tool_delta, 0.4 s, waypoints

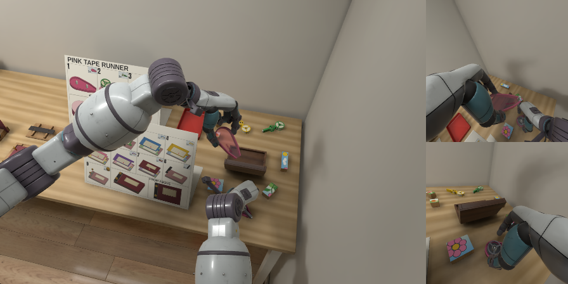R 97 957 490, -15 95 28, 87 -1 49, 37, tips 21 18 153, 22 97 154, 9 54 93. L 42 658 535, 17 97 -20, -77 0 -64, 30, tips 21 -23 153, 22 -91 155, 8 -56 78. Base. Camera 1007, 1 79 61, 100 -1 0

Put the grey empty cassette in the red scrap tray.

R493500521500500500498t500501500i500499500m500500500 L499500500500500500485t503460488i506538488m500500500
